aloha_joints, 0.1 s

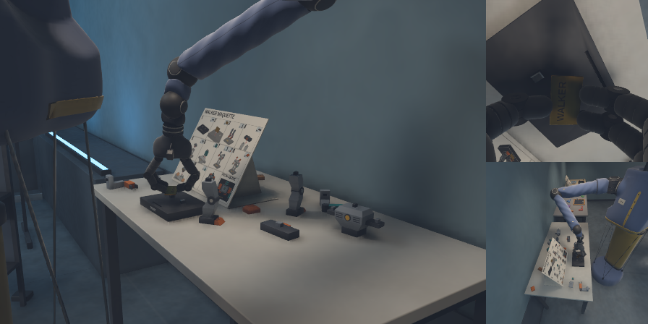R joints 88 34 -123 121 -51 -25 61, 582 -103 62, 13 13 -98, -31 95 9, 26, tips 0 -27 158, 15 22 160, -15 22 160. Torso joints 857. Base. Camera -618 -717 437, 93 30 -21, 31 -95 0
[1.532, 0.596, -2.147, 2.109, -0.895, -0.432, 1.071, 0.17, 0.000, -0.027, 0.158, 0.015, 0.022, 0.160, -0.015, 0.022, 0.160, 0.857, 0.000, 0.000, 0.000]

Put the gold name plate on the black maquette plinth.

[1.517, 0.604, -2.130, 2.121, -0.926, -0.437, 1.243, 0.08, 0.000, -0.025, 0.157, 0.015, 0.020, 0.160, -0.015, 0.019, 0.160, 0.857, 0.000, 0.000, 0.000]
